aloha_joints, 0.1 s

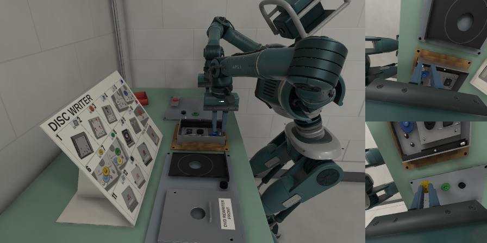R joints 121 15 -106 110 -63 75 -4, 349 -3 84, 0 0 -100, 100 1 0, 12. L joints -38 125 49 132 114 -76 -26, 324 217 78, 0 -1 -100, 100 1 0, 19. Torso joints 302. Base. Camera 385 914 448, 8 -89 -45, -100 -9 -1
[-0.669, 2.187, 0.862, 2.299, 1.993, -1.325, -0.446, 0.18, 2.119, 0.270, -1.847, 1.917, -1.103, 1.303, -0.076, 0.11, 0.302, 0.000, 0.000, 0.000]

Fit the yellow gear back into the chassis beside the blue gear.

[-0.600, 1.967, 0.801, 2.319, 1.921, -1.469, -0.570, 0.18, 2.107, 0.098, -1.809, 1.801, -1.079, 1.301, -0.014, 0.06, 0.301, 0.000, 0.000, 0.000]
